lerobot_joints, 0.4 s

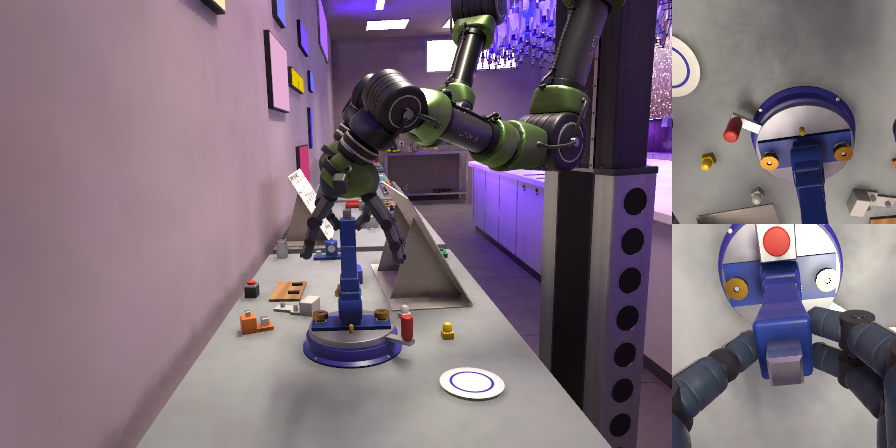R joints -42 30 75 -32 -82 -124, 560 139 247, -3 1 -100, -96 27 3, 23, tips 0 -20 145, 12 20 146, -12 20 146. L joints 16 16 93 28 -80 136, 601 321 233, 0 0 -100, 86 -50 0, 126, tips 0 75 145, 12 -74 147, -12 -74 147. Torso joints 841. Base. Camera 797 1049 415, -23 -96 -18, -97 24 -4
{"right_j1.pos": -42.1, "right_j2.pos": 29.6, "right_j3.pos": 74.6, "right_j4.pos": -31.9, "right_j5.pos": -82.4, "right_j6.pos": -124.3, "right_grip.pos": 18, "right_thumb_x.pos": 0.0, "right_thumb_y.pos": -20.2, "right_thumb_z.pos": 144.5, "right_index_x.pos": 11.5, "right_index_y.pos": 20.2, "right_index_z.pos": 146.2, "right_middle_x.pos": -11.5, "right_middle_y.pos": 20.3, "right_middle_z.pos": 146.0, "left_j1.pos": 16.3, "left_j2.pos": 16.1, "left_j3.pos": 92.6, "left_j4.pos": 28.3, "left_j5.pos": -80.0, "left_j6.pos": 135.7, "left_grip.pos": 100, "left_thumb_x.pos": 0.0, "left_thumb_y.pos": 75.2, "left_thumb_z.pos": 145.4, "left_index_x.pos": 11.5, "left_index_y.pos": -74.1, "left_index_z.pos": 146.5, "left_middle_x.pos": -11.5, "left_middle_y.pos": -74.1, "left_middle_z.pos": 146.5, "t1.pos": 841.5, "forward.pos": 0.0, "left.pos": 0.0, "turn_left.pos": 0.0}

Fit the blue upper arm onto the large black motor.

{"right_j1.pos": -42.2, "right_j2.pos": 29.7, "right_j3.pos": 74.7, "right_j4.pos": -31.9, "right_j5.pos": -82.6, "right_j6.pos": -124.3, "right_grip.pos": 10, "right_thumb_x.pos": 0.0, "right_thumb_y.pos": -20.3, "right_thumb_z.pos": 144.1, "right_index_x.pos": 11.5, "right_index_y.pos": 19.2, "right_index_z.pos": 146.3, "right_middle_x.pos": -11.5, "right_middle_y.pos": 19.2, "right_middle_z.pos": 146.0, "left_j1.pos": 16.3, "left_j2.pos": 16.0, "left_j3.pos": 92.8, "left_j4.pos": 28.3, "left_j5.pos": -80.1, "left_j6.pos": 135.7, "left_grip.pos": 100, "left_thumb_x.pos": 0.0, "left_thumb_y.pos": 75.2, "left_thumb_z.pos": 145.4, "left_index_x.pos": 11.5, "left_index_y.pos": -74.1, "left_index_z.pos": 146.5, "left_middle_x.pos": -11.5, "left_middle_y.pos": -74.1, "left_middle_z.pos": 146.5, "t1.pos": 841.8, "forward.pos": 0.0, "left.pos": 0.0, "turn_left.pos": 0.0}
